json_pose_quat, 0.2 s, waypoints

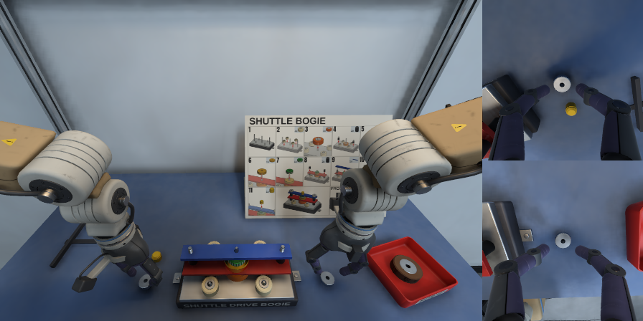R 337 -197 53, -1 0 -100, -8 -100 0, 38, tips 0 -28 146, 0 27 146. L 333 213 38, 1 0 -100, 34 94 0, 38, tips 0 28 146, 0 -27 147. Base. Camera 112 -1 506, 81 -1 -59, -1 -100 0
{"right": {"position": [0.337, -0.197, 0.053], "rotation": [0.001, -0.999, 0.039, 0.004], "gripper": 0.038, "thumb": [0.000, -0.028, 0.146], "index": [0.000, 0.027, 0.146]}, "left": {"position": [0.333, 0.213, 0.038], "rotation": [0.003, 0.173, 0.985, 0.000], "gripper": 0.038, "thumb": [0.000, 0.028, 0.146], "index": [0.000, -0.027, 0.147]}, "base": [0.000, 0.000, 0.000]}

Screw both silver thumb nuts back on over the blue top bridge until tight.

{"right": {"position": [0.337, -0.197, 0.039], "rotation": [0.000, -1.000, 0.022, -0.001], "index": [0.000, 0.027, 0.147]}, "left": {"position": [0.333, 0.213, 0.039], "rotation": [0.003, 0.174, 0.985, 0.000]}}
